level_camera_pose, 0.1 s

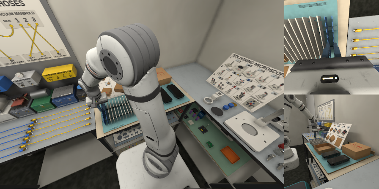R -267 525 368, 0 100 0, -92 0 -39, 13. Base. Head -23 46. Camera 612, 0 72 69, 100 0 0
R433631342500600500408500461013 B500500500 E500500

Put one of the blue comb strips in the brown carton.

R433632342500600500408500461010
